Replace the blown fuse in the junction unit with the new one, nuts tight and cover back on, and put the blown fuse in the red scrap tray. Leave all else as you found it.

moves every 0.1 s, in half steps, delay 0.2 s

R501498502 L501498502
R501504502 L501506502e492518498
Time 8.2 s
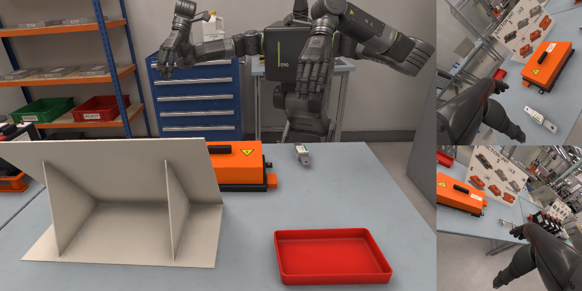C528 R461556508500600500449500414096t515488623i521606624m504606625r487607622l472604602e458556589 L559560441500600500551500586096t515512623i521394624m504394625r487393622l472396602e641549466

R502522499e494508509 L500522500e481550493
R501542497e487520510 L502544499502500499500e472584489
R499554498502500499500e486534508 L501556497e468598486
R500556500e487542506 L502556499e471598487
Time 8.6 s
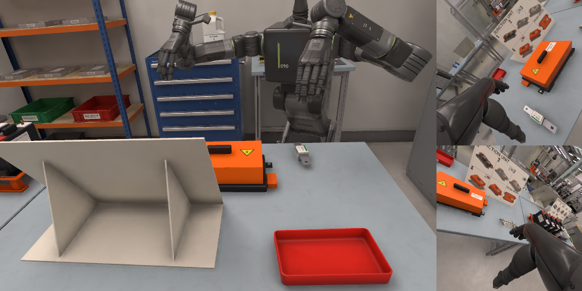C528 R461558508500600500449500414096t515488623i521606624m504606625r487607622l472604602e457557590 L559562441500600500551500586096t515512623i521394624m504394625r487393622l472396602e640553466

R504550502e488542503 L501548502e471590487
R505534504498500501500e489540497 L503534505e468578486
R506514506e492528495 L503514505498500501500e468558489
R503498505498500501500 L503500505e476530496
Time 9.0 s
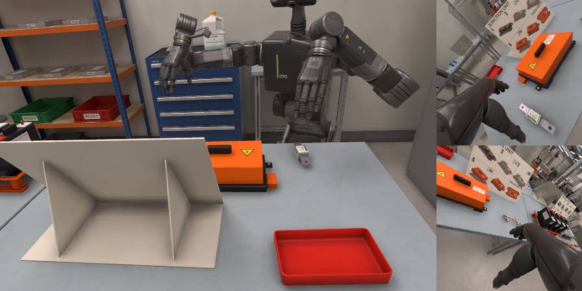C528 R461570508501600501449501414096t515488623i521606624m504606625r487607622l472604602e455564591 L559574440500600501551499586096t515512623i521394624m504394625r487393622l472396602e634572464

hold
hold
hold
hold
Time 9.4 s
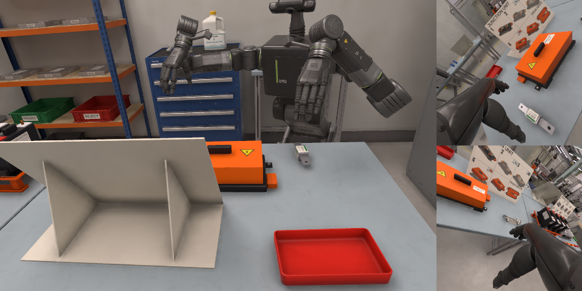C528 R461570509500600500449500414096t515488623i521606624m504606625r487607622l472604602e454567591 L559575441500600500551500586096t515512623i521394624m504394625r487393622l472396602e630579462

L502500499
Lr500503501
Li501500500m501500500r500525500l501510505
Li502500500m502500500r501555484l504540505
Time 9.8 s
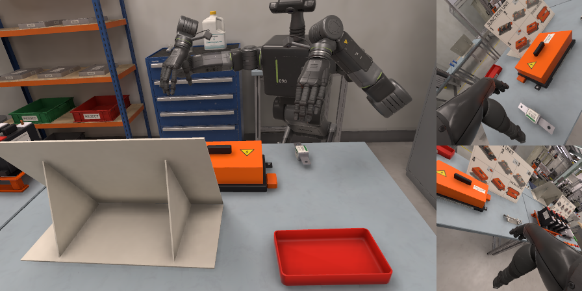C528 R461571508500600500449500414096t515488623i521606624m504606625r487607622l472604602e454567591 L559575441500600500551500586096t515512623i521394624m504394625r487393622l472396602e630579462

Li502500500r502558458l507562483
Lr502536448l506550456
Lr501511464l503522457
Ll500501475
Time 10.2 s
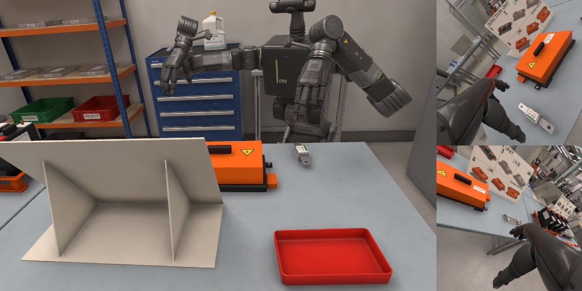C528 R461571508500600500449500414096t515488623i521606624m504606625r487607622l472604602e454567591 L559575441500600500551500586096t515512623i523395624m506394625r489456592l478452596e630579462

Lr500499496l500499494
Lr500500498l501500498
Ri499500500m500491500r500498500 Ll501500498
Ri497500500m500470494r500475500l501490505
Ri495500500m501448474r501445484l504460505
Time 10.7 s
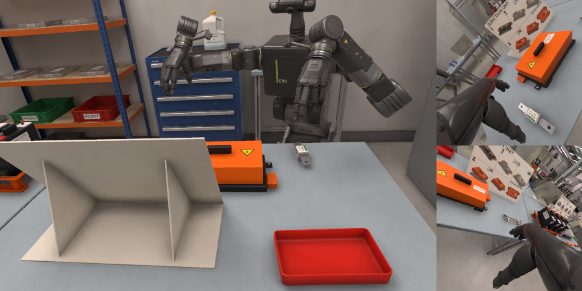C528 R461571508500600500449500414096t515488623i521606624m504606625r487607622l472604602e454567591 L559575441500600500551500586096t515512623i523394624m506394625r490460567l479461562e630579462

Ri495500500m502451454r502442458l507438483
Rm502472458r502464448l506450456
Rr501489468l503478457
Rl500499478
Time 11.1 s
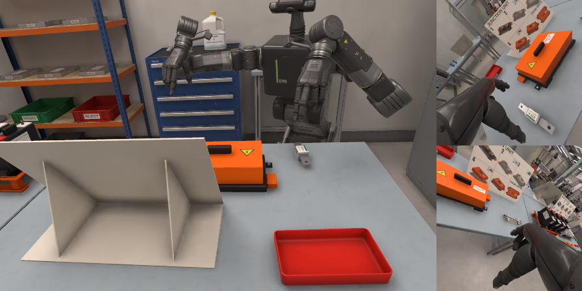C528 R461571508500600500449500414076t515488623i516605624m505552598r488551603l476560605e454567591 L559575441500600500551500586096t515512623i523394624m506394625r490460566l479461560e630579462

Rr501500498l500501494
Rr501500498l501500498
Rr500500498l501500498
Rr500501497l500501497
Rr500500498l500500498 B503498501
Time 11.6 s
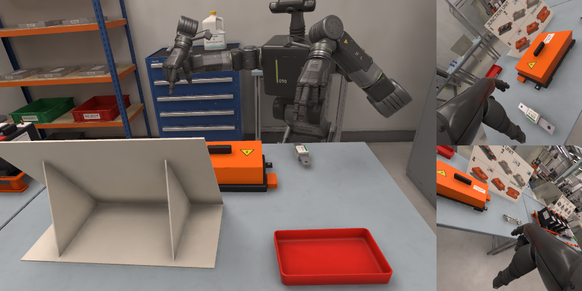C528 R461571508500600500449500414072t515488623i515605624m506543575r490540570l479539563e454567591 L559575441500600500551500586096t515512623i523394624m506394625r490460566l479461560e630579462

Rr500500498l500500499 B511493502
R500498500 B522487504
B534480506
B543475509
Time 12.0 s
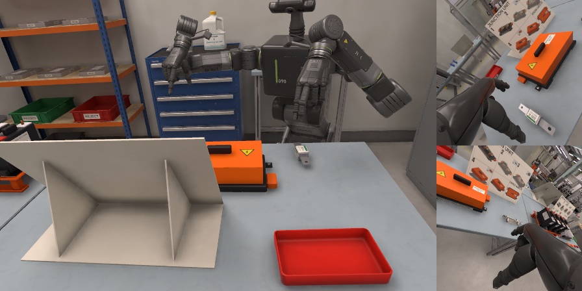C528 R460570507500600500449500414072t515488623i515605624m506543575r490540567l479539560e452567590 L558575440499600500550500586096t515512623i523394624m506394625r490460566l479461560e629579462

B550471510
B555467511
B558465511
B559465512
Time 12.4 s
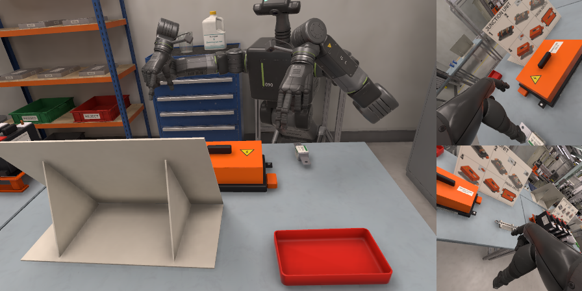C528 R443571493500600500452500413072t515488623i515605624m506543575r490540566l479539560e436567577 L542575428500600500548500588096t515512623i523394624m506394625r490460566l479461560e615579453

B559466511
B555468511
B550471510
B543475509
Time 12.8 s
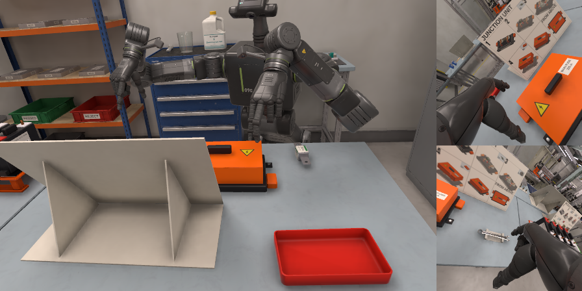C528 R421571475500600500454500411072t515488623i515605624m506543575r490540566l479539560e412567559 L522575413500600500546500589096t515512623i523394624m506394625r490460566l479461560e595579441

B533480506
B523486504
B512493502
hold
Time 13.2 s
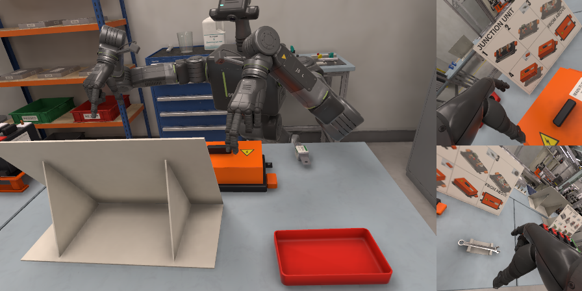C528 R408571462500600500456501410072t515488623i515605624m506543575r490540566l479539560e394567545 L511575403500600500544499590096t515512623i523394624m506394625r490460566l479461560e580579431

hold
hold
hold
hold
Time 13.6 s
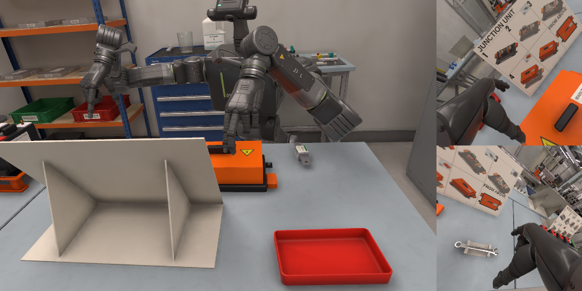C528 R406570461500600500457500410072t515488623i515605624m506543575r490540566l479539560e391567542 L509575402500600500543500590096t515512623i523394624m506394625r490460566l479461560e578579429

hold
hold
hold
hold
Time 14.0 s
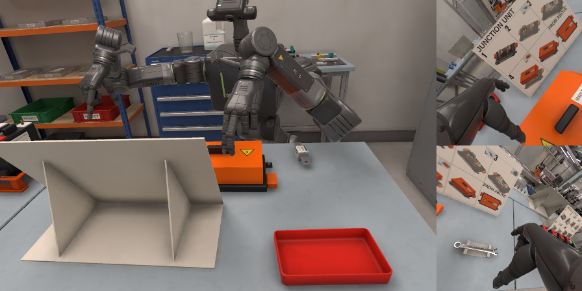C528 R405571460500600500457500410072t515488623i515605624m506543575r490540566l479539560e391567542 L509575401500600500543500590096t515512623i523394624m506394625r490460566l479461560e578579429

hold
hold
hold
R503498501
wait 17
R495496531t500502501i500494502 L489504523500490500500t500498500i500505501m500502500e499488498
R486496563t500507502i500487502 L475508548500480500500t500493501i500510501m500507500e494472496
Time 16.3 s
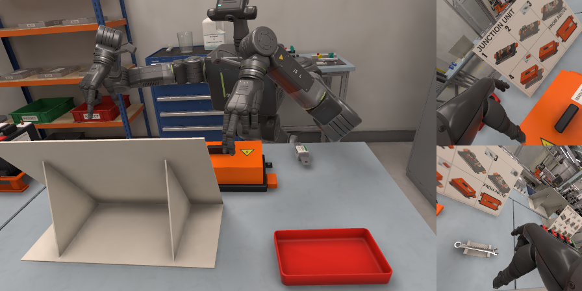C528 R406571460500600500457500410072t515488623i515605624m506543575r490540566l479539560e391567542 L509575401500600500543500590096t515512623i523394624m506394625r490460566l479461560e578579429

R477494594t500512501i500484498 L462512572500470500500t500488501i501514501m500512500e484458495
R475492606t500513500i500489495 L458512581498466501500t500486501i501512500m500512500e477438494
R475492611t500509500i500491488 L459516576500464500500t500489500i500511500m500512500e478420495
R475492611i501489485 L465516564500466500500t500489500i500511500m500512500e475414499
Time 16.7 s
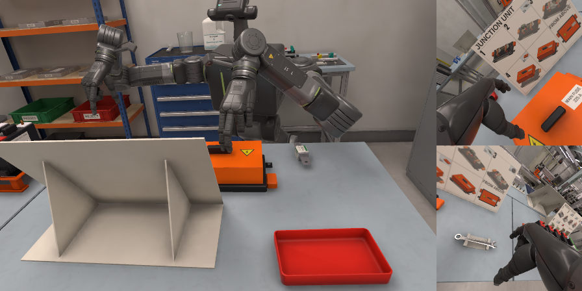C528 R403571470500600500457500410058t515494625i515591625m506543575r490540566l479539560e390567552 L505577409500600500533500595087t515505624i523405626m506401625r490460566l479461560e576575428

R475492611i501489488 L474516551500476500500t500487500i500512500m500512500e477432503
R476492610t500500497i501490494 L481516538500488500500t500488500i500512500m500512500e481460503
R476492610t500505493i501491499 L491510522t500489500i500505500m500512500e492482502
R477492607t501511485i502488500 Lt500492500i500505500m500505500
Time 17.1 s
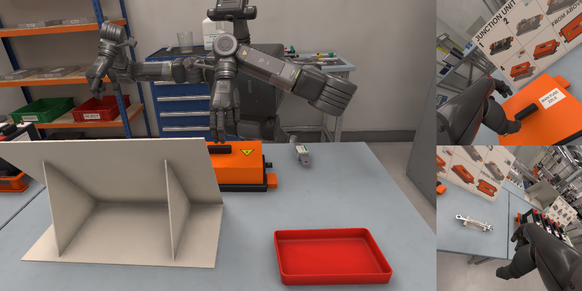C528 R398570492500600500457500410041t515504625i516576609m506543575r490540566l479539560e392566576 L497581422500600499511501599055t515489624i524420626m506417625r490460566l479461560e572560428

R479492593t501511484i501495500 Lt500498500m500505500
R485494574t501509489i501495500 Li500501500m500501500
R492496542t501509495i500497500 Lt500493499i499504499m500505499r500499499l500500499
R497498517t501510498 Lt500498500i500501500m500501500r500499500l500499500
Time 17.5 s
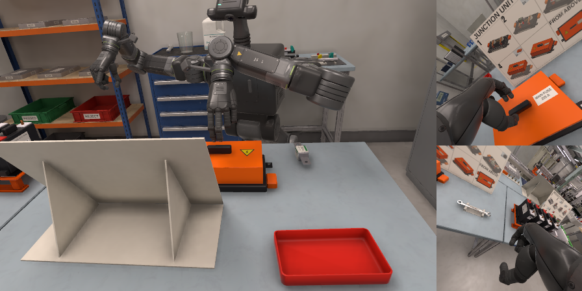C528 R393569513500600500457500410024t516515611i518564608m506543575r490540566l479539560e402561601 L496582425500600499510500599036t515478625i524429626m506427625r490460566l479461560e571557428

R501498502500500500500t501511499 Lt500495499i500503499m500503499
Rt500505500i500498499 Lt500502500i500499500m501499500r500500501l500500501
Rt500504498i501492496m500500498r500501498l500500498 Li500499500l500501500
Rt500501500i500500501m500501500r500500499l500500499
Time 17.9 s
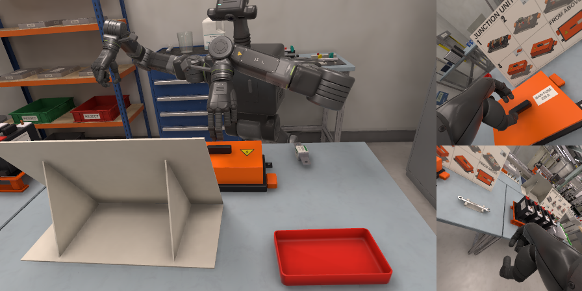C528 R392569518500600500457500410011t517527606i518562608m506543574r490540566l479539560e406560607 L496582425500600500510500599030t515475624i524431625m506431625r490459566l479460560e571558428

Rt500502500i499502501m500500501l500500501
R504496500t501506499i501498499m500500499r500500499l500500499 L505498502
Rt500502500i500502500m499500500r500500501l500500501
Rt500500501m499500500
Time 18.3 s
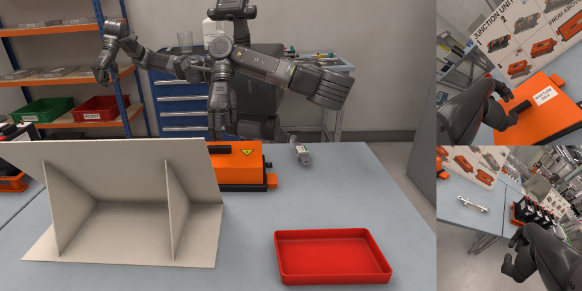C528 R392568518500600500457500410006t517531606i518560608m506544574r490540565l479539559e406560607 L496582425500600500510500599032t515477624i524430625m507430625r490460566l478461560e571558428

R503496501m500500501
hold
hold
L499514498e504496500
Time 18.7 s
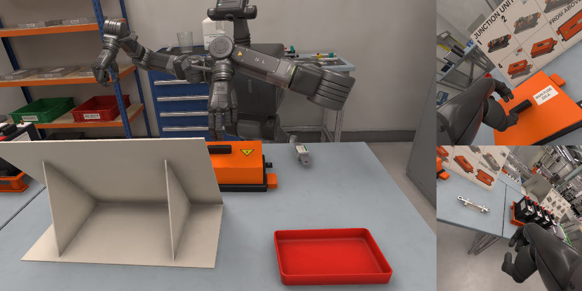C528 R392568518500600500457500410005t517533606i518562607m506544574r490540566l479539560e406560607 L496582425500600500510500599032t515477624i524430625m507430625r490460566l478461560e571558428

L496530497501500502500t500498500i500502500m500502500e509492500
L496540497t500497500i500501500m499501500e512488501
L499538498t501486497i499506499m499506498r500500498l501499498e510488502
L500534500t500497500i500503500m500503500r501500500l501500500e510488502
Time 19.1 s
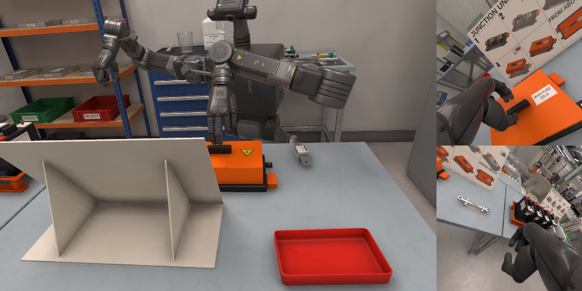C528 R392568518500600500457500410005t517532607i518562607m506544574r490540566l479539560e406560607 L496585425500600500510500599031t515477624i524430625m507430625r490460566l478461560e572557428

L503530501t501490498i500505499m500505499r500500499l500500499e507494501
L503518501t499505502i501499501m500499502r500500501l500500501
Lt500496500i500502500m500502500r499500500l500499500
Lt499506502i500498501m500498501r500500501l500500501
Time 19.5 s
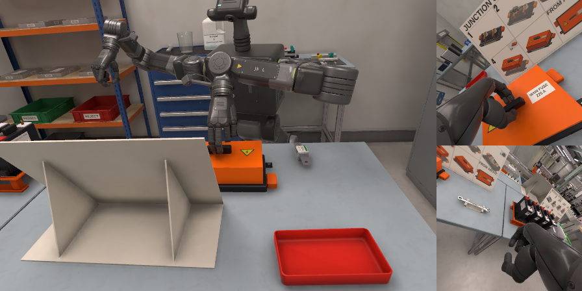C528 R392568518500600500457500410005t517532607i518562607m506544574r490540566l479539560e406560607 L495593425500600500510500599016t516467623i523436624m506436624r490460565l479461559e574555429

Lt500500501i500502500m500502500
Lt500498500i500501500m500501500
Lt501488496i499506498m500506498r500500498l501500498
Lt500499500i500502500m500501500r499500500l501500500
Lm500501501r500500501
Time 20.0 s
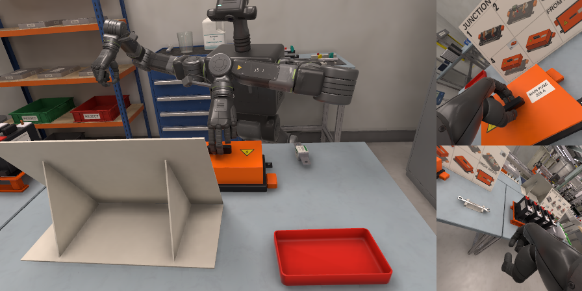C528 R392568518500600500457500410005t517532607i518562607m506544574r490540566l479539560e406560607 L495593424500600500510500599016t515468624i524436625m506436625r490460566l478461560e574555428

Lt500495499i500501500m500501500r500500501
Lt502480493i499508497m500508496r500499498l500499498
Lt504469486i498514495m499514493r500500497l501500497
Lt504468484i498515494m499514493r500500497l501500497
L503494505t504468484i498516494m499515493r500500497l501500497e501488502
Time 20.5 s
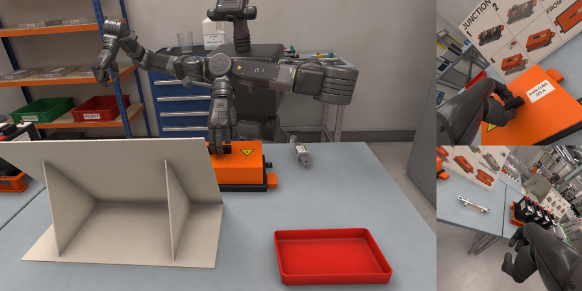C528 R392568518500600500457500410005t517532607i518562607m506544574r490540566l479539560e406560607 L495593425500600500510500599011t515465624i523439625m506439624r490459565l479461558e574555428

L503490510r500500497e497480504
L503486510t504469485i497516494r500500497l500500498e500474504
L503480510m499516492r500500497l500500498e500474504
L503476510e503472505
